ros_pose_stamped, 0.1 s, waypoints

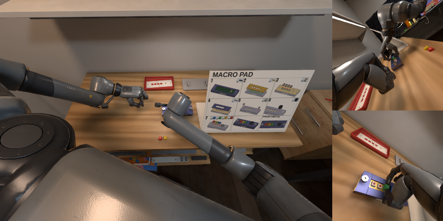R 502 119 28, 1 -1 -100, 99 16 1, 4, tips 17 31 108, 25 58 109, 6 45 63, -14 42 56. L 450 287 58, 19 -36 -91, -43 81 -41, 0, tips 34 -48 86, 23 -37 119, 6 -44 75, -13 -40 67. Head 22 56. Camera 116 27 597, 52 21 -83, 37 -93 0
right_pose: {position: {x: 0.5024, y: 0.1188, z: 0.0278}, orientation: {x: 0.649, y: 0.761, z: 0.001, w: 0.006}}
right_gripper: {position: 0.0041}
right_thumb: {thumb_x: 0.0170, thumb_y: 0.0309, thumb_z: 0.1081}
right_index: {index_x: 0.0249, index_y: 0.0581, index_z: 0.1092}
right_middle: {middle_x: 0.0056, middle_y: 0.0448, middle_z: 0.0633}
right_ring: {ring_x: -0.0135, ring_y: 0.0425, ring_z: 0.0564}
left_pose: {position: {x: 0.4497, y: 0.2867, z: 0.0584}, orientation: {x: -0.238, y: 0.949, z: -0.201, w: 0.049}}
left_gripper: {position: 0.0000}
left_thumb: {thumb_x: 0.0345, thumb_y: -0.0478, thumb_z: 0.0862}
left_index: {index_x: 0.0226, index_y: -0.0367, index_z: 0.1192}
left_middle: {middle_x: 0.0056, middle_y: -0.0436, middle_z: 0.0751}
left_ring: {ring_x: -0.0131, ring_y: -0.0400, ring_z: 0.0669}
head: {pan: 0.382, tilt: 0.978}

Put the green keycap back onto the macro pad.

right_pose: {position: {x: 0.5025, y: 0.1190, z: 0.0277}, orientation: {x: 0.651, y: 0.759, z: -0.002, w: 0.005}}
right_gripper: {position: 0.0000}
right_thumb: {thumb_x: 0.0175, thumb_y: 0.0329, thumb_z: 0.1076}
right_index: {index_x: 0.0249, index_y: 0.0560, index_z: 0.1086}
right_middle: {middle_x: 0.0056, middle_y: 0.0449, middle_z: 0.0633}
right_ring: {ring_x: -0.0134, ring_y: 0.0425, ring_z: 0.0563}
left_pose: {position: {x: 0.4495, y: 0.2867, z: 0.0584}, orientation: {x: -0.241, y: 0.948, z: -0.201, w: 0.050}}
left_thumb: {thumb_x: 0.0258, thumb_y: -0.0462, thumb_z: 0.0818}
left_index: {index_x: 0.0239, index_y: -0.0476, index_z: 0.1237}
left_middle: {middle_x: 0.0056, middle_y: -0.0438, middle_z: 0.0752}
left_ring: {ring_x: -0.0130, ring_y: -0.0400, ring_z: 0.0668}
head: {pan: 0.376, tilt: 0.977}
